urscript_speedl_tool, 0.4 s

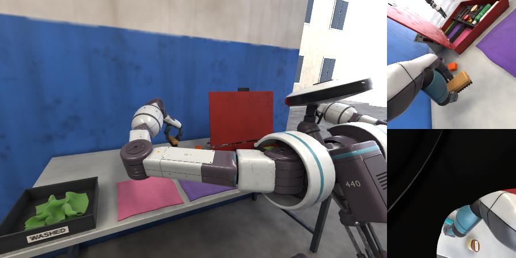R 869 441 1332, 19 98 8, -91 21 -35, 61, tips 21 17 153, 30 99 155, 6 99 155. L -122 392 1115, -10 97 22, -92 -1 -40, 33, tips 21 -30 153, 30 -83 155, 5 -83 155. Base. Camera 1361, 1 28 96, 100 -2 0

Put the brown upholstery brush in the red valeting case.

speedl(in_tool([0.000, 0.000, 0.000, 0.00, 0.00, 0.00]), a=5) # right
rq_move(124) # right
set_thumb([0.000, 0.000, 0.000]) # right
set_index([0.000, 0.000, 0.000]) # right
set_middle([0.000, 0.000, 0.000]) # right
speedl(in_tool([0.159, -0.118, -0.068, 0.00, 0.00, 0.00]), a=5) # left
rq_move(216) # left
set_thumb([0.000, 0.000, 0.000]) # left
set_index([0.000, 0.000, 0.000]) # left
set_middle([0.000, 0.000, 0.000]) # left
set_base([0.000, 0.000, 0.000])
